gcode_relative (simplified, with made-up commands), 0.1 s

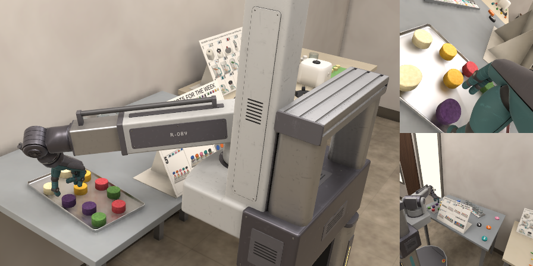R 512 262 68, 0 0 -100, 0 -100 0, 62, tips 15 9 122, 24 86 123, 6 86 123, -8 31 78, -18 32 71. Base. Camera -549 1120 914, 51 -74 -44, -80 -59 6

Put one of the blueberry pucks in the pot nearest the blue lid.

G91 G1 X-0.1 Y-0.3 Z-3.1 A-0.1 B0.0 C-2.0 S61.0
M100 (thumb) -0.1 2.0 0.0
M100 (middle) 0.0 -1.0 0.0
